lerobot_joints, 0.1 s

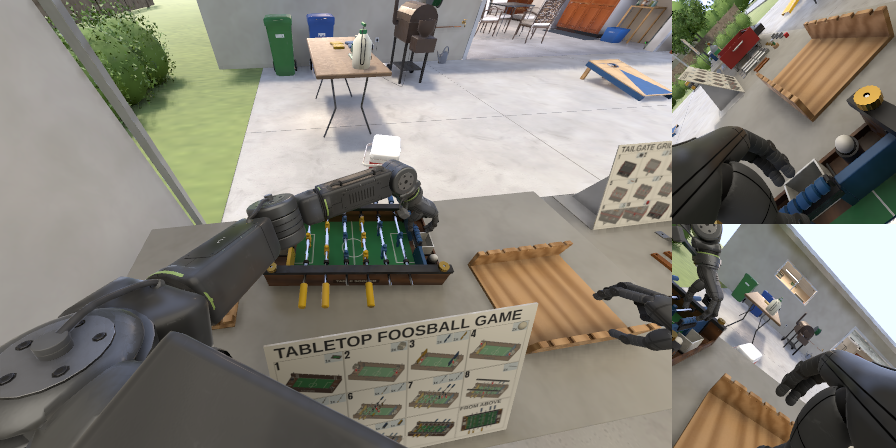R joints 85 107 -99 130 75 -18 9, 427 -362 218, 38 14 -91, 86 31 41, 46, tips 13 10 104, 20 68 105, 5 69 105, -8 34 55, -18 32 50. L joints 66 11 -67 61 76 -59 -26, 609 -44 113, 0 0 -100, -39 92 0, 33, tips 12 -17 105, 20 -62 106, 6 -62 105, -8 -34 53, -18 -33 48. Torso joints 721. Base. Camera 127 26 609, 62 24 -75, 36 -93 0
{"right_j1.pos": 84.7, "right_j2.pos": 107.4, "right_j3.pos": -98.6, "right_j4.pos": 129.6, "right_j5.pos": 74.7, "right_j6.pos": -17.6, "right_j7.pos": 8.8, "right_grip.pos": 57, "right_thumb_x.pos": 12.7, "right_thumb_y.pos": 10.3, "right_thumb_z.pos": 104.0, "right_index_x.pos": 19.9, "right_index_y.pos": 68.4, "right_index_z.pos": 105.0, "right_middle_x.pos": 5.3, "right_middle_y.pos": 68.6, "right_middle_z.pos": 105.3, "right_ring_x.pos": -8.0, "right_ring_y.pos": 33.6, "right_ring_z.pos": 55.4, "right_little_x.pos": -17.6, "right_little_y.pos": 32.5, "right_little_z.pos": 50.3, "left_j1.pos": 66.3, "left_j2.pos": 10.7, "left_j3.pos": -67.4, "left_j4.pos": 61.3, "left_j5.pos": 76.4, "left_j6.pos": -58.8, "left_j7.pos": -25.7, "left_grip.pos": 41, "left_thumb_x.pos": 11.9, "left_thumb_y.pos": -16.7, "left_thumb_z.pos": 104.7, "left_index_x.pos": 20.0, "left_index_y.pos": -61.6, "left_index_z.pos": 105.6, "left_middle_x.pos": 5.5, "left_middle_y.pos": -62.4, "left_middle_z.pos": 105.4, "left_ring_x.pos": -8.1, "left_ring_y.pos": -33.7, "left_ring_z.pos": 53.2, "left_little_x.pos": -17.8, "left_little_y.pos": -32.8, "left_little_z.pos": 47.6, "t1.pos": 721.1, "forward.pos": 0.0, "left.pos": 0.0, "turn_left.pos": 0.0}

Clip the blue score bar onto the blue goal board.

{"right_j1.pos": 84.8, "right_j2.pos": 107.5, "right_j3.pos": -98.6, "right_j4.pos": 129.8, "right_j5.pos": 74.3, "right_j6.pos": -17.7, "right_j7.pos": 9.1, "right_grip.pos": 57, "right_thumb_x.pos": 12.5, "right_thumb_y.pos": 10.3, "right_thumb_z.pos": 104.0, "right_index_x.pos": 19.9, "right_index_y.pos": 68.5, "right_index_z.pos": 105.0, "right_middle_x.pos": 4.7, "right_middle_y.pos": 68.6, "right_middle_z.pos": 105.2, "right_ring_x.pos": -8.1, "right_ring_y.pos": 34.1, "right_ring_z.pos": 55.6, "right_little_x.pos": -17.4, "right_little_y.pos": 32.5, "right_little_z.pos": 50.5, "left_j1.pos": 65.7, "left_j2.pos": 23.0, "left_j3.pos": -65.2, "left_j4.pos": 80.1, "left_j5.pos": 73.6, "left_j6.pos": -61.1, "left_j7.pos": -13.0, "left_grip.pos": 42, "left_thumb_x.pos": 12.0, "left_thumb_y.pos": -16.5, "left_thumb_z.pos": 104.7, "left_index_x.pos": 20.0, "left_index_y.pos": -61.6, "left_index_z.pos": 105.6, "left_middle_x.pos": 5.5, "left_middle_y.pos": -62.4, "left_middle_z.pos": 105.4, "left_ring_x.pos": -8.1, "left_ring_y.pos": -34.0, "left_ring_z.pos": 54.5, "left_little_x.pos": -17.3, "left_little_y.pos": -32.5, "left_little_z.pos": 49.0, "t1.pos": 721.0, "forward.pos": -0.1, "left.pos": -0.1, "turn_left.pos": 0.0}
